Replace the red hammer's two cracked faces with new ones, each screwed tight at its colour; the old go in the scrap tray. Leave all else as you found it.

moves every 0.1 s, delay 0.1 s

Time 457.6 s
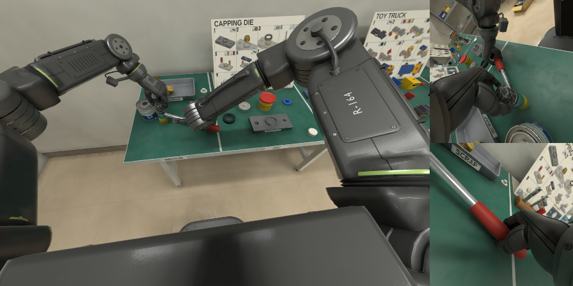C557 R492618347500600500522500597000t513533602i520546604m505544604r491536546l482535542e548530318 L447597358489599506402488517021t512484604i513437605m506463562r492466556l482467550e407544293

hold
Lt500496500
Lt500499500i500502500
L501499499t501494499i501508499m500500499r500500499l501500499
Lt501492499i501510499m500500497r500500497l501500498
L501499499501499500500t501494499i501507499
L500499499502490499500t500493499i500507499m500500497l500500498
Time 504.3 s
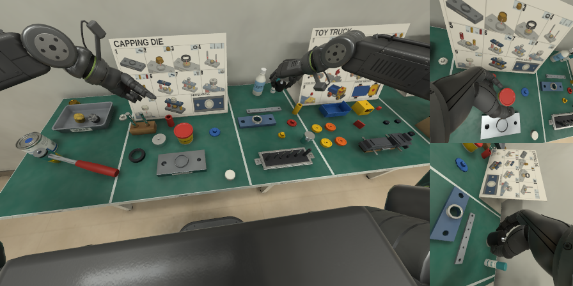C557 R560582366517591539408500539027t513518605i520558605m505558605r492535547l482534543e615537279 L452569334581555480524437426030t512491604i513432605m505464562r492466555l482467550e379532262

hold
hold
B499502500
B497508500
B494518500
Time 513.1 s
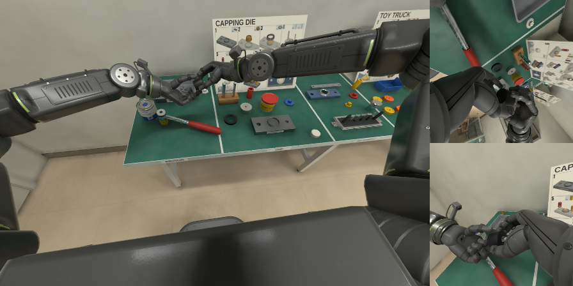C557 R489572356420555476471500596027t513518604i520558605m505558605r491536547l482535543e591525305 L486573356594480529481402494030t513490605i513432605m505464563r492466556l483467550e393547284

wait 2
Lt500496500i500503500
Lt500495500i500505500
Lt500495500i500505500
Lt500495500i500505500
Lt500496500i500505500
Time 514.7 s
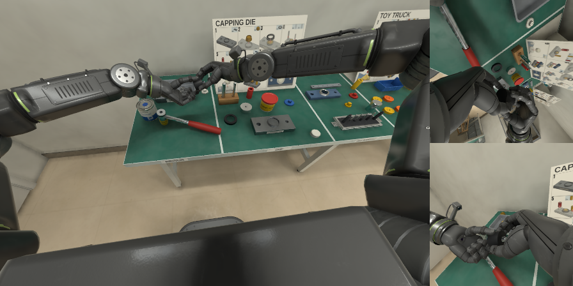C557 R489572356420555476471500596027t513518604i520558605m505558605r491536547l482535543e591525305 L486573355594480529481402494017t513482605i513442605m505464559r492466553l482467548e393547284

Lr500500498l501500498
Li502515496m500500497r500500498
hold
Lm500500498r499500498l500500498
Lm500500498r499500498
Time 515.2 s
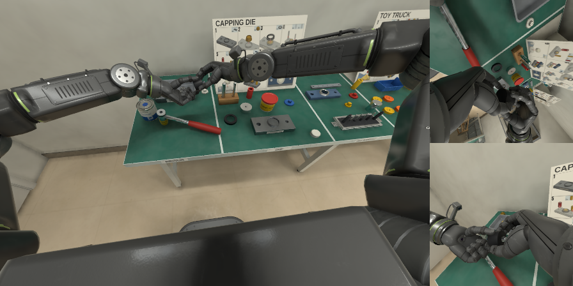C557 R489572356420555476471500596027t513518604i520558605m505558605r491536547l482535543e591525305 L486573356594480529481402494017t513482604i512442605m505463555r492466550l483467545e393547284

Rt502511498i500495499m499495498
Rt500503500i500499500m500498500
Rt500499500i500501500m500501500 Lm500499499r500499499l500499499
Rt500499500i500502500m501502500
Rt500499500i500502500m500502500
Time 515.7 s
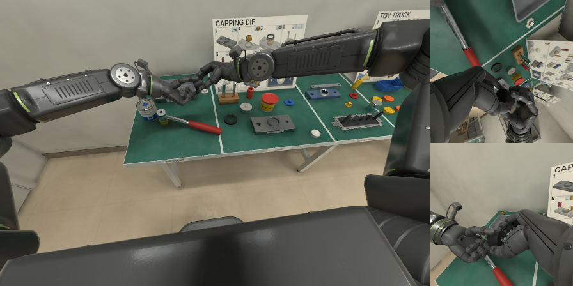C557 R489572356420555476471500596030t513516605i520559605m505559605r491536547l482535543e591525305 L486573355594480529481402494017t513482604i512442605m505463553r492466548l482466543e393547284

Rt500498500i500503500m500503500
Rt500494500i500507500m500507500r500500501l500500501
Rt500490500i500511500m500511500r500499503l500498502
Rt500493500l501498505
Rr500498505l500499503
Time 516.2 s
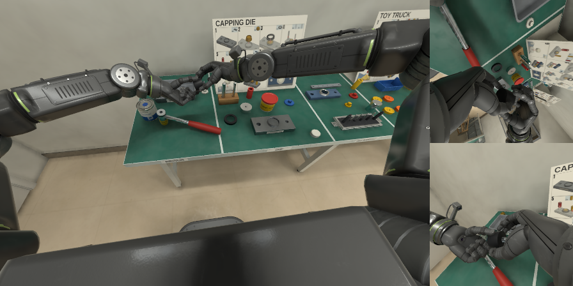C557 R489572356420555476471500596043t513511605i520566605m505567605r491536548l481535544e591525305 L486573355594480529481402494017t513482604i512442605m505462553r492466548l482466543e393547284

Rr500500503
Rr500500503l500500501
Rr500500502
Rl501500501 Lt500485497r500499499l500499500
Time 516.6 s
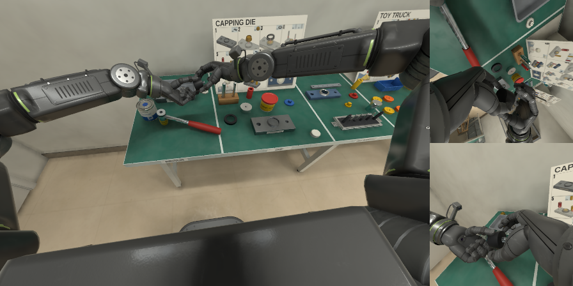C557 R489572356420555476471500596052t512507605i520571605m505571605r491535553l481534547e591525305 L486573355594480529481402494017t513482604i512442605m505462553r492466548l482466543e393547284

Rr500500502l500500501
Rl500500501
Rr500500501l500500501
hold
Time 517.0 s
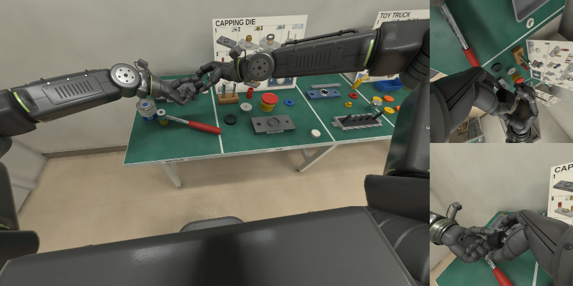C557 R489572356420555476471500596052t512507605i520571605m505571605r491534555l482533549e591525305 L486573355594480529481402494017t512482605i512442605m505462553r492465547l482465543e393547284

Rr500499501l501500501
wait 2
R506494500l500499501e505502499 L487502496502501501500
R512490502 L475504493503503502500e487510486
R515488503500500499500 L470503492506506505500
R515490502500501498500 L474502494509509507500
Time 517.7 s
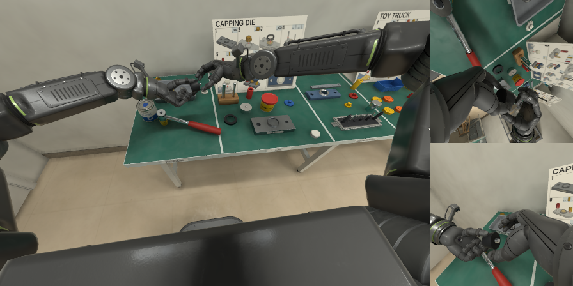C557 R491571357420555476471500596052t512507605i520571605m505572605r491533556l482533550e592525305 L482575354594481527482402493017t512482605i512442605m505462553r492465547l482465543e391548282

R511493501500502497500 L480499498511512509500
R509497500500502495500e498482497 L484499499512513510500
R506500499500503494500 L486498500513513510500
R506501498501503493500 L487498500513513510500
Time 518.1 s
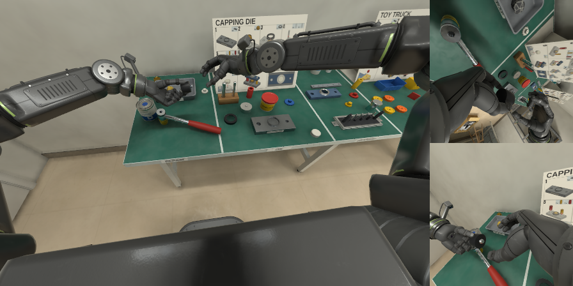C557 R495568358422558478473501596052t512507605i520571605m505572605r491533556l482532550e595524303 L475574353598488514490402483017t512482605i512442605m505462553r492465547l482465543e389549279

R505502498501504492500 L488498500513513510500
R506503497501504491500 L489497500513514511500
R505504497500504491500 L490497500514514511500
R506505497500504491500 L491497500514514511500
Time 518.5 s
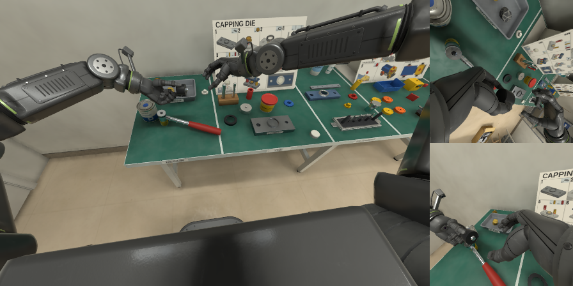C557 R497571357426565481477502597052t513507605i520571605m505572605r491533556l482532550e591515301 L472576353600498498498405470017t512482605i512442605m505462553r492465547l482465543e390549280

R505505497500504491500e481477494 L492497500514515512500
R505506496501504491500e483480495 L493497501514515512500
R505507495501504491500e487486496 L494497501515515512500
R504507495501504491500 L494497501515515512500
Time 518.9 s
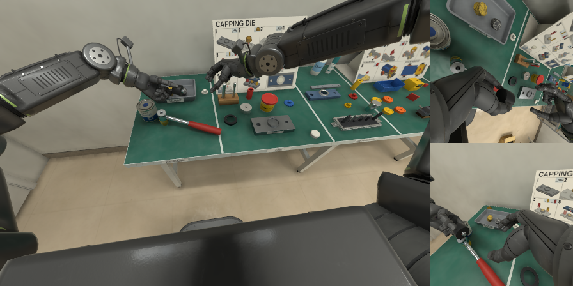C557 R499573357432571484482504598052t513507605i520571605m505572605r491533556l482532550e585506299 L469575353598512483503411455017t512482605i512442605m505462553r492465547l482465543e391548282

R503508495500504491500 L495497501515516512500
R503509495500505491500 L495497501515516513500
R502510494500505491500 L495497500516516513500
R502510494501505491500 L494497500516516513500t502484496r500499500
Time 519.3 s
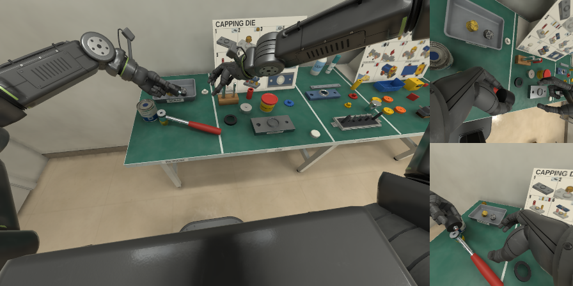C557 R500575356438578487487506599052t513507605i520571605m505572605r491533556l482532550e583504298 L467575354591529470505420440017t512482605i512442605m505462553r492465547l482465543e393546284

R501509494501504490500e498505505 L494497499516517513500
R501509494501504490500 L493497499516517513500
R500509494500504490500e494504506 L493497500517517513500
R499509493501504490500 L492498500517517513500
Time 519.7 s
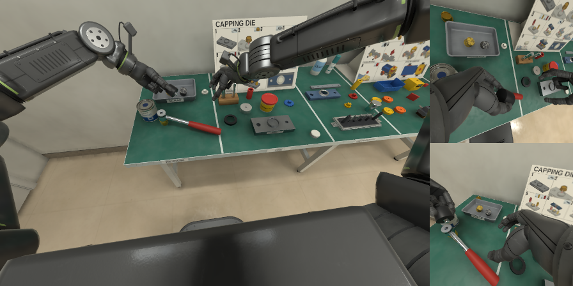C557 R501579354446584491492506599052t513507605i520571605m505572605r491533556l482532550e583506299 L464575353579547461503432426017t512482604i512442605m505462553r492464547l482465543e395544285

R498509493501505490500e491504507 L492499500517517513500
R498509492501505491500 L492500500516517513500
R497509492500505491500e489504508 L492501500516516514500
R496509491500504491500 L493501499516516513500
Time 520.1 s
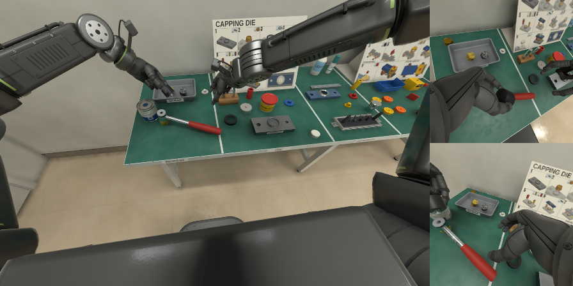C557 R500582352455589494498506600052t513507605i520571605m505572605r491533556l482532550e581506301 L461575354564564458497447415017t512482604i512442605m505462553r492464547l482465543e395541285

R496509491500504490500e487503509 L493503499516516513500
R496509490501504491500 L493504499516516513500
R496509491501504491500e486505509 L493505499516516513500
R495509491501504491500 L494505499515516513500
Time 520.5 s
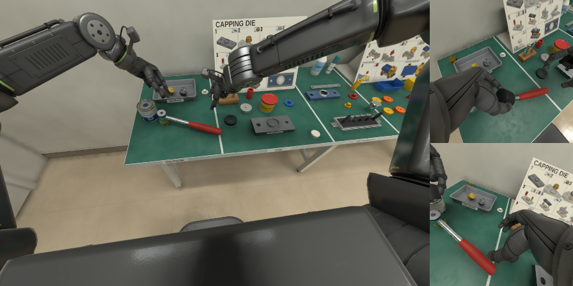C557 R499585350464593496503506600052t513507605i520571605m505572605r491533556l482532550e577507303 L459577354546580461488462408017t512482604i512442605m505462553r492464547l482465543e395540285

R495510491500504491500e483506509 L494505498515516512500
R494510491500504491500e482507510 L494506498515516512500
R494511492500504491500 L494507498515515512500
R494511492500504491500e482509510 L494507498514515512500
